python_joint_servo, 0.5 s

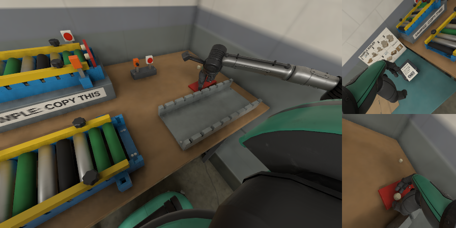R joints 65 89 -63 117 46 -76 85, 479 -465 876, 3 -4 -100, 64 -76 5, 30, tips 15 24 124, 24 68 125, 7 69 125, -10 41 63, -21 40 56. L joints 141 122 -84 108 97 -100 -23, 274 559 1063, 1 0 -100, -98 19 -1, 46, tips 15 -16 124, 24 -78 126, 7 -77 125, -10 -40 66, -22 -39 59. Torso joints 202. Base. Head -32 42. Camera 145 -44 1244, 50 -39 -77, -52 -85 9
right.servo_j([1.127, 1.558, -1.099, 2.037, 0.801, -1.333, 1.484])
right.gripper.move(0.030)
right.move_thumb(0.015, 0.024, 0.124)
right.move_index(0.024, 0.068, 0.125)
right.move_middle(0.007, 0.069, 0.125)
right.move_ring(-0.010, 0.041, 0.063)
right.move_little(-0.021, 0.040, 0.056)
left.servo_j([2.455, 2.137, -1.474, 1.880, 1.701, -1.752, -0.393])
left.gripper.move(0.046)
left.move_thumb(0.015, -0.016, 0.124)
left.move_index(0.024, -0.078, 0.126)
left.move_middle(0.007, -0.077, 0.125)
left.move_ring(-0.010, -0.040, 0.066)
left.move_little(-0.022, -0.039, 0.059)
torso.move(0.202)
base.move(0.000, 0.000, 0.000)
head.move(-0.559, 0.733)

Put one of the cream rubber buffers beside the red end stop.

right.servo_j([1.140, 1.568, -1.082, 2.045, 0.821, -1.349, 1.466])
right.gripper.move(0.029)
right.move_thumb(0.015, 0.025, 0.125)
right.move_ring(-0.010, 0.041, 0.066)
right.move_little(-0.022, 0.040, 0.060)
left.move_thumb(0.015, -0.017, 0.124)
left.move_little(-0.021, -0.039, 0.059)
